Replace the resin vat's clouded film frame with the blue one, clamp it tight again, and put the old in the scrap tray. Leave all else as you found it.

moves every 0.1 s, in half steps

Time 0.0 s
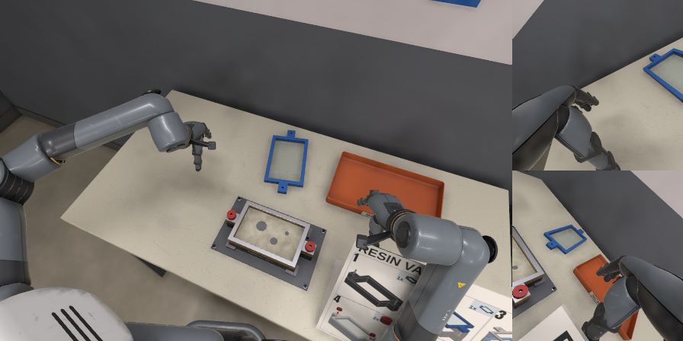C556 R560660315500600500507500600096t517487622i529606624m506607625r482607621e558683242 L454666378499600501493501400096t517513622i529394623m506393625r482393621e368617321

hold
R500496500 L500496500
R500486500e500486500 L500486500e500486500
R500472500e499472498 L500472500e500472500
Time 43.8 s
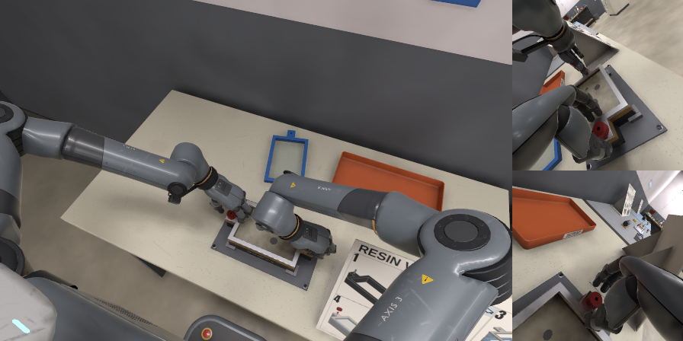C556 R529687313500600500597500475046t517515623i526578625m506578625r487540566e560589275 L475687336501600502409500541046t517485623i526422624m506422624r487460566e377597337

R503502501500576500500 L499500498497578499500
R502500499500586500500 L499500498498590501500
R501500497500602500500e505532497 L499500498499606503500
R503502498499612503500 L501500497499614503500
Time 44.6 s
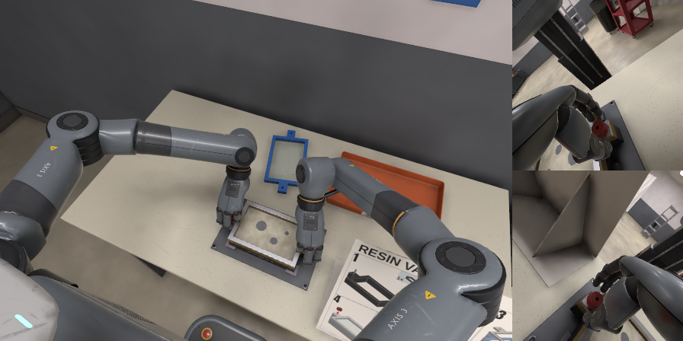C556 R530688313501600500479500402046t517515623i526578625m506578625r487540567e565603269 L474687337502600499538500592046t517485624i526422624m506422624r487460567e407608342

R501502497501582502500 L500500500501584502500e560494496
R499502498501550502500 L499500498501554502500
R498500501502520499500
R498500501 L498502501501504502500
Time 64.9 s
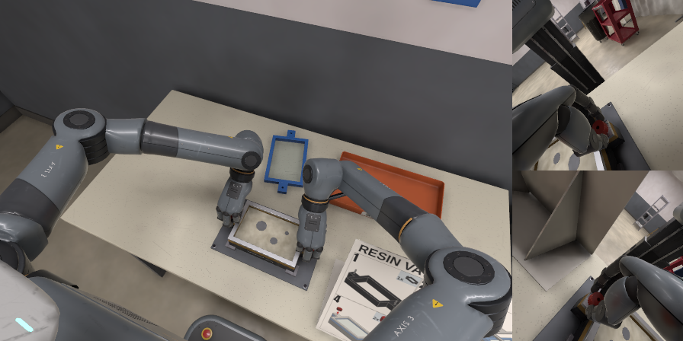C556 R531688312500600501489501401020t518527623i525563624m506564625r487540566e565604268 L475687337500600500529500596020t516472624i525435625m506435625r487459566e409607342

R498498504499386498500t502521493i499492497m500490495 L496500498499384498500t503480493i499510496m500510495r500500497
R499498503500384500500t501521493r500500497 L499500498499384498500t503479493i499511496m500510496e405488494
R498498501500384500500i499490497m500489495r500500497 L499500498499386498500t504478493i499511496m500511496r500500497
R498498501502388499500t500520494m500488496r500500497 L499500498500388500500i499512497r500500497e408470483
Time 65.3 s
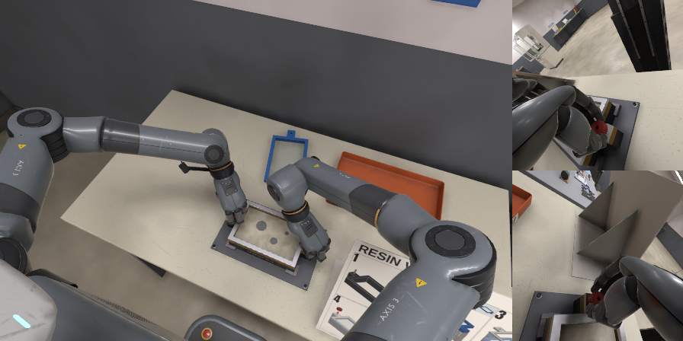C556 R530688313499600500569500427018t518529623i525563624m506564624r487540562e560598275 L475688336500600500446500584018t516471623i525436624m506437624r487459563e389605341

R498498501502396499500r500500497e494458506 L499500498500392500500
R498498501499412498500r500500497 L499500498501410497500r500500497e448454486
R497498499499430498500 L500500500501430497500
R497498499500442500500 L500500500500442500500
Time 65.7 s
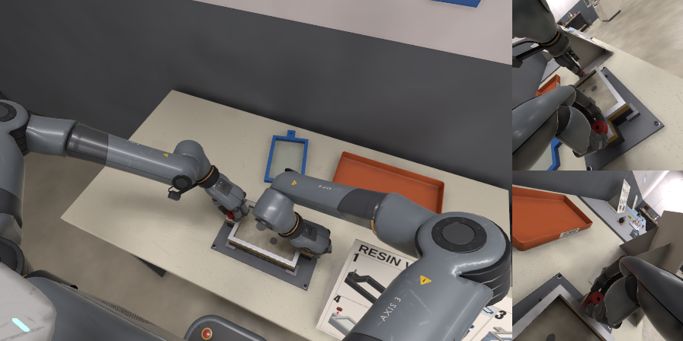C556 R529688313500600500598499481018t517528623i525562624m506563625r487540559e560590275 L475687336500600500407500537017t516471623i525436625m506437624r487459559e378596337

R498500501501446502500r500501498 L500500500500446500500t503479493i499512496m500510496r500499498
R498498501501442502500e505488488 L501500497501442497500e458538482
R497498499500438500500e510472481 L501502497501436497500
R497498499500436500500t501521493r500502499 L502502499500434500500r500499499
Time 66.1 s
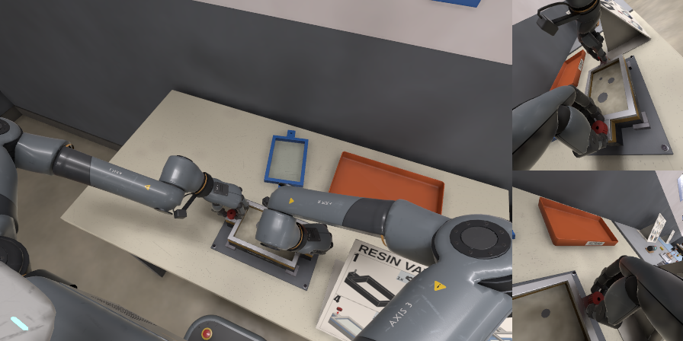C556 R529688313500600500597500525018t517528623i525562624m506564625r487541557e562585271 L475687336500600501400500493017t516471623i525437624m506437624r487458558e370602334

R499498498500428500500 L502502499500428500500
R499500498501410502500 L503502498502408499500
R499498498501398502500 L503500501502396499500e511588482
R499498498500410500500 L503500501502408499500
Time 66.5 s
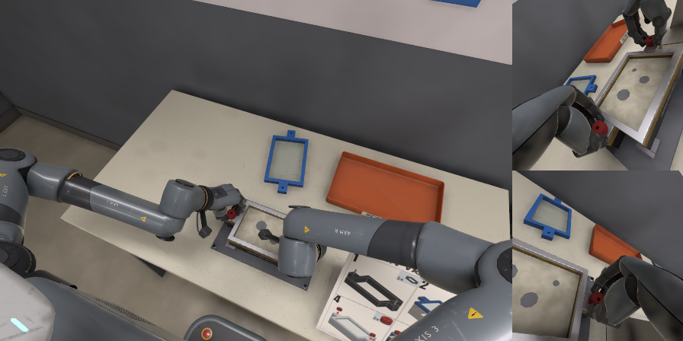C556 R528688313500600500559500581018t517529623i525562624m506564625r486543556e567578261 L476687336500600501426501432017t516471623i525437624m506437624r486457557e367620329

R499500498500432500500 L503500501502430499500
R500500500501466502500 L503500501500464500500
R500498500501490502500 L503500501501488502500
Rt501516495i500494498m500490495
